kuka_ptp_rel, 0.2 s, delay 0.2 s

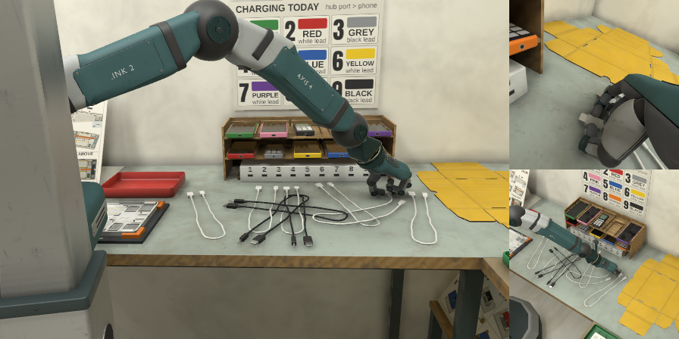R joints 73 61 69 7 34, 306 -712 816, 37 -7 -93, -17 -99 1, 4, tips 18 33 106, 20 60 108, 7 45 63. Torso joints 585. Base. Camera -589 -264 1178, 95 -14 -29, -15 -99 -3

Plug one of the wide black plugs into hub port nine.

PTP_REL {A1 0.00, A2 -0.05, A3 0.08, A4 -0.04, A5 0.00}
GRIP(10.1)
SET_thumb({thumb_x -0.1, thumb_y -5.9, thumb_z 1.4})
SET_index({index_x -0.4, index_y 6.1, index_z 1.0})
